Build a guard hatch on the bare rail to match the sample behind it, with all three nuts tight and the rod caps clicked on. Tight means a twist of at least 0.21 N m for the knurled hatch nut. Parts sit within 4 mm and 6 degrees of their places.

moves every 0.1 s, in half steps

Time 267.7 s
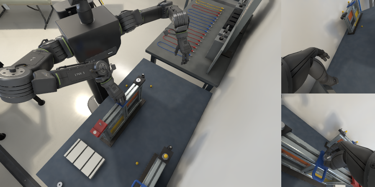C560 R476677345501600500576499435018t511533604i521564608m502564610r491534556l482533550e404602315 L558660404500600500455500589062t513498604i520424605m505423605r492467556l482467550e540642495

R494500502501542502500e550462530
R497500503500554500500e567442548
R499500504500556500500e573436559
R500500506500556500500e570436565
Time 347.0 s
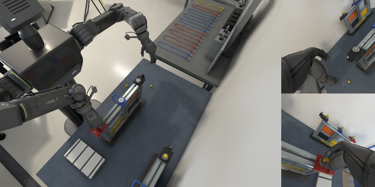C560 R456674310499600504566504425006t512529605i520547605m506548605r491536547l482535544e400588276 L512660402500600500427500568062t513498604i520424605m505423605r492467556l482467550e464642481

R498488499
hold
hold
hold
Rt502512496i499496498m499495498l500500499 Lt500495500i500504500m500503500
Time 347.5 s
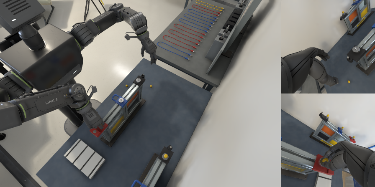C560 R456673310499600505566504425007t512528605i520548606m506548606r491536547l482535544e400587276 L512660402500600500427500568062t513498604i520424605m505423605r492467556l482467550e464642481

Rt501504499i500498499m500498499l500500499 Lt500489500i500509500m500509500
Rt500499500i500501500m500501500l500500501 Lt500486500i500513500m500512500
Rt500499500i500501500l500500501 Lt500487500i500513500m500512500
Rt500499500i500502500m500502500 Lt500493500i500508500m500509500
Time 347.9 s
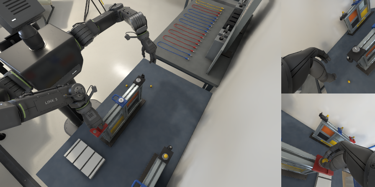C560 R456673310499600505566504425011t512526605i521549606m506550606r491536547l481535544e399587276 L512660402500600500427500568038t513485604i520436605m505435605r492467556l482467550e464642481

Rt500498500i500503500m500502500 Li499502500m500502500r500500499
Rt500495499i500506500m500506499r500499501l501500501 Lt500502500i500501500m500501500
Rt500493499i499508500m500508499r500500501l501499502 Lt500498500i500503500m500503500
Rt500495500r501498503 Lt500497500m500504500
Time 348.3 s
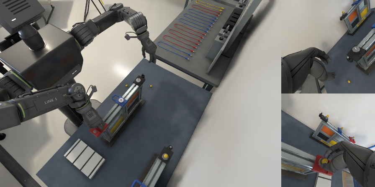C560 R456672310499600505566504425020t512522605i521555606m506555605r491536548l482534544e399587276 L512660402500600500427500568032t513483604i520440605m505438605r492467555l482467550e464642481

Rt500498500r500498506l501498503 Li500501500m500502500
Rl501498503 Lt500499500i500501500m500501500
Lt500499500i500501500m500501500
R498494499r500500502 L498502499t500495499i499504499m500503499r500500499l500500499
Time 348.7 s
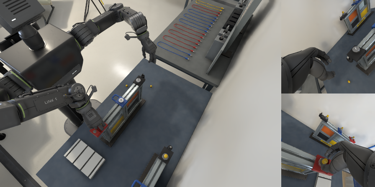C560 R456672310499600505566504425026t512520605i520558605m506559605r491534554l482532548e399587276 L512660402500600500427500568026t513480604i520442605m505441605r492467555l482467550e464642481

R496476501500494500500l500500501e482486503 L502518499500498500500t500499500i500501500m500501500r500500501l500500501
R495456504500484500500 L507542502502496501500t500495499i500502499m500502499r500499500l500500499
R489448511500460500500r500500501 L516576504502494501500t500502501i500498501m500499501r500500501l500500501
R484450517500438500500l500501501 L521606507502492501500
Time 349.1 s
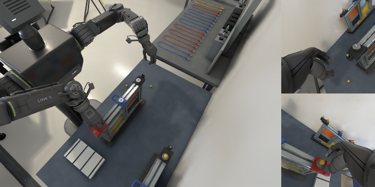C560 R456668310499600504571504430026t512520605i520558606m506559605r491534555l482532549e394584275 L513665402499600501426499567021t513477604i520444605m505443604r492466555l482467550e463643482

R483454519498422501500e427510460 L524626510502492501500
R481456520498416499500e425516463 L525636514500490500500e493492504
R479454522499416496500e428520464 L522642519499490498500e501482502
R476452525499416496500 L521644523499490498500e513476496
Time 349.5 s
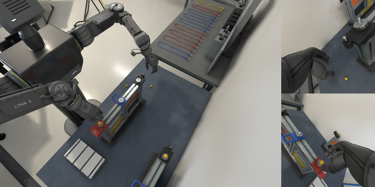C560 R452658315497600502597503476026t512520605i520558606m506559605r491534555l482533550e380587269 L519691405498600501422497562025t513480605i520442606m505442606r492467556l482467550e462642482

R474450524499416496500 L519642524499490496500e526480489
R473454522501416496500 L519640524499490496500e539488477
R474458520501424496500 L520638519499490496500
R477466515501434498500 L517630516499492496500
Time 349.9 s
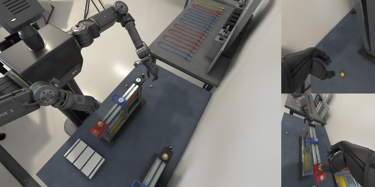C560 R448650319500600500596501527026t512520605i520558606m506559605r491534555l482533550e370593263 L523717409499600501418499557025t513480605i520442606m505442606r492467556l482467550e468639479

R486478508502458499500 L511606511
R491492505502480499500 L504578507498498499500e534514467
L499544502e515516481
hold
